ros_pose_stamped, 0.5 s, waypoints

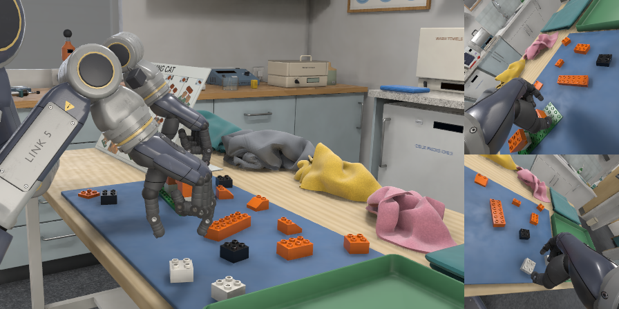R 333 -208 84, 0 0 -100, 93 -36 0, 27, tips 15 18 124, 15 76 125, 6 44 75, -10 40 66, -22 39 60. L 456 30 105, 0 0 -100, -92 39 0, 24, tips 15 -19 125, 15 -74 126, 6 -43 74, -10 -40 66, -21 -39 60. Base. Camera 44 -829 338, 50 84 -22, 86 -51 2
right_pose: {position: {x: 0.3326, y: -0.2081, z: 0.0841}, orientation: {x: -0.825, y: -0.565, z: 0.000, w: 0.002}}
right_gripper: {position: 0.0272}
right_thumb: {thumb_x: 0.0152, thumb_y: 0.0176, thumb_z: 0.1243}
right_index: {index_x: 0.0153, index_y: 0.0762, index_z: 0.1251}
right_middle: {middle_x: 0.0062, middle_y: 0.0435, middle_z: 0.0746}
right_ring: {ring_x: -0.0099, ring_y: 0.0402, ring_z: 0.0664}
right_little: {little_x: -0.0217, little_y: 0.0391, little_z: 0.0600}
left_pose: {position: {x: 0.4560, y: 0.0296, z: 0.1048}, orientation: {x: -0.550, y: 0.835, z: -0.001, w: 0.002}}
left_gripper: {position: 0.0244}
left_thumb: {thumb_x: 0.0148, thumb_y: -0.0193, thumb_z: 0.1245}
left_index: {index_x: 0.0150, index_y: -0.0742, index_z: 0.1257}
left_middle: {middle_x: 0.0064, middle_y: -0.0432, middle_z: 0.0744}
left_ring: {ring_x: -0.0097, ring_y: -0.0400, ring_z: 0.0658}
left_little: {little_x: -0.0214, little_y: -0.0389, little_z: 0.0598}
base: {forward: 0.0000, left: 0.0000, turn_left: 0.000}

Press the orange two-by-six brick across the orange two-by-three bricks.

right_pose: {position: {x: 0.3326, y: -0.2081, z: 0.0839}, orientation: {x: -0.825, y: -0.565, z: 0.000, w: 0.002}}
right_gripper: {position: 0.0276}
right_thumb: {thumb_x: 0.0148, thumb_y: 0.0168, thumb_z: 0.1243}
right_index: {index_x: 0.0153, index_y: 0.0763, index_z: 0.1251}
right_middle: {middle_x: 0.0061, middle_y: 0.0435, middle_z: 0.0750}
right_ring: {ring_x: -0.0106, ring_y: 0.0403, ring_z: 0.0659}
right_little: {little_x: -0.0214, little_y: 0.0384, little_z: 0.0600}
left_pose: {position: {x: 0.4745, y: -0.0551, z: 0.1064}, orientation: {x: -0.290, y: 0.957, z: 0.001, w: 0.002}}
left_gripper: {position: 0.0250}
left_thumb: {thumb_x: 0.0148, thumb_y: -0.0183, thumb_z: 0.1245}
left_index: {index_x: 0.0147, index_y: -0.0743, index_z: 0.1257}
left_middle: {middle_x: 0.0064, middle_y: -0.0432, middle_z: 0.0745}
left_ring: {ring_x: -0.0098, ring_y: -0.0400, ring_z: 0.0659}
left_little: {little_x: -0.0213, little_y: -0.0389, little_z: 0.0599}
base: {forward: -0.0002, left: 0.0001, turn_left: 0.000}
